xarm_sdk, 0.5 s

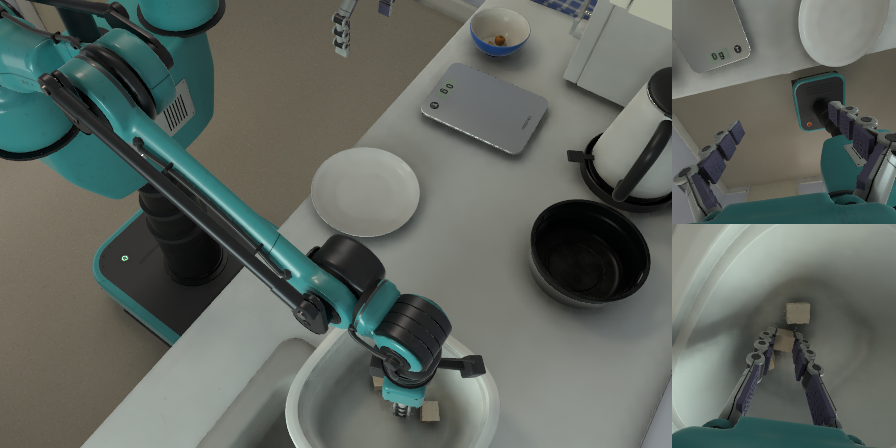R 785 -167 36, 6 2 -100, 37 -93 1, 24. L 400 273 205, 0 0 -100, 0 -100 0, 116. Camera 831 -394 878, -31 41 -86, 81 59 -1
right.set_servo_cartesian([784.6, -167.4, 35.8, 179.7, -3.8, 21.5])
right.set_gripper_position(176)
left.set_servo_cartesian([400.0, 273.0, 204.8, 180.0, 0.1, 0.0])
left.set_gripper_position(850)

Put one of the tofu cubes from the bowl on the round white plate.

right.set_servo_cartesian([784.4, -166.9, 84.4, 179.7, -3.8, 21.5])
right.set_gripper_position(175)
left.set_servo_cartesian([400.0, 273.0, 204.8, 180.0, 0.0, 0.0])
